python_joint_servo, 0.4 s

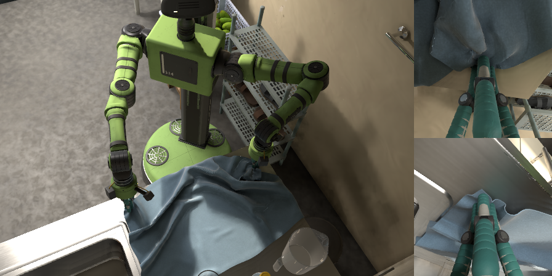R joints 94 -12 -95 19 -85 76 -85, 666 25 925, 25 12 -96, -86 -43 -27, 4. L joints 9 108 -12 123 103 -79 23, 337 399 922, 0 1 -100, -9 -100 -1, 4. Torso joints 653. Camera 1068 389 2169, -52 -14 -84, -33 94 5
right.servo_j([1.646, -0.218, -1.660, 0.327, -1.478, 1.333, -1.485])
right.gripper.move(0.004)
left.servo_j([0.160, 1.879, -0.216, 2.147, 1.796, -1.372, 0.403])
left.gripper.move(0.004)
torso.move(0.653)

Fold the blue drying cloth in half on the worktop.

right.servo_j([1.640, -0.256, -1.660, 0.265, -1.471, 1.331, -1.515])
right.gripper.move(0.002)
left.servo_j([0.086, 1.858, -0.136, 2.135, 1.786, -1.386, 0.421])
left.gripper.move(0.002)
